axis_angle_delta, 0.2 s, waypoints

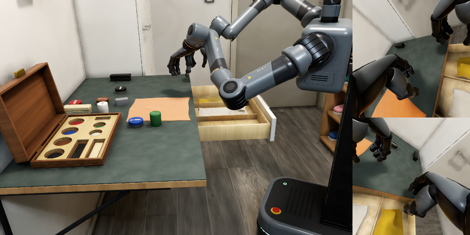R 625 -41 898, 0 0 -100, 99 14 0, 40, tips 17 19 123, 26 75 124, 6 75 124, -15 75 121. L 632 124 899, 0 1 -100, -98 21 0, 40, tips 17 -18 124, 26 -75 125, 6 -75 124, -15 -75 121. Base. Camera -13 1345 1296, 45 -79 -41, -88 -47 -4

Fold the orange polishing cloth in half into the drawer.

right position: 0.0 0.1 0.0; rotation: 0.00 0.02 1.00 0.5; gripper: 4.0; thumb: 0.0 0.0 0.0; index: 0.0 0.0 0.0; middle: 0.0 0.0 0.0; ring: 0.0 0.0 0.0
left position: 0.0 0.1 0.0; rotation: -0.93 -0.35 -0.13 0.1; thumb: 0.0 0.0 0.0; index: 0.0 0.0 0.0; middle: 0.0 0.0 0.0; ring: 0.0 0.0 0.0
base: 0.0 0.0 6.0
